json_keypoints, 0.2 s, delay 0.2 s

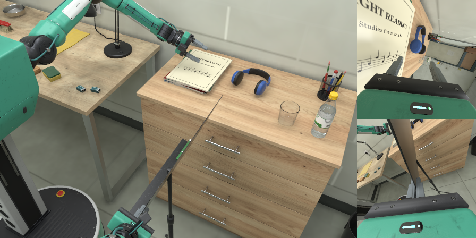R 720 -38 151, -17 87 -47, 94 0 -34, 2. L 486 840 126, 90 15 -41, 41 6 91, 74. Camera 1061 -453 1015, -35 64 -68, 88 48 0
{"right": {"points": [741.4, -141.6, 207.5, 710.1, -37.7, 155.1, 730.7, -37.6, 147.6]}, "left": {"points": [378.5, 821.7, 175.9, 505.5, 842.5, 169.3, 467.1, 836.7, 83.5]}}

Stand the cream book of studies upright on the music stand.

{"right": {"points": [741.0, -140.8, 207.3, 710.9, -36.8, 154.7, 729.6, -36.7, 147.9]}, "left": {"points": [381.5, 850.0, 146.1, 508.7, 870.8, 144.4, 473.6, 865.0, 57.2]}}
